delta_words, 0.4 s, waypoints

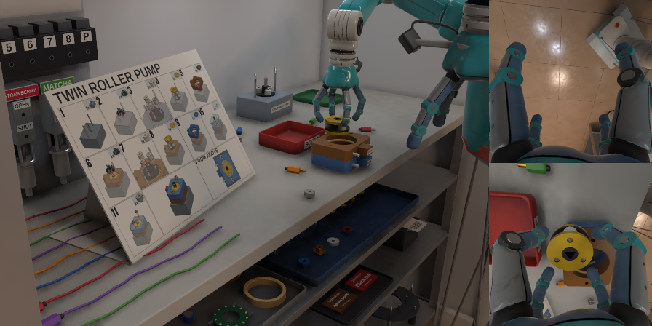R 226 390 1266, 0 100 0, 17 0 -99, 72, tips 0 -43 123, 42 0 123, 0 42 123, -42 0 123. L 274 218 630, 0 100 0, -19 0 98, 126, tips 0 73 123, 73 0 123, 0 -73 123, -73 0 123. Base. Camera 484, 0 37 93, 100 -1 0

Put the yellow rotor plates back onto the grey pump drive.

R down 31 tipaway 0 open 1t500500500i500500500m500500500r500500500 L right 0 B500500500
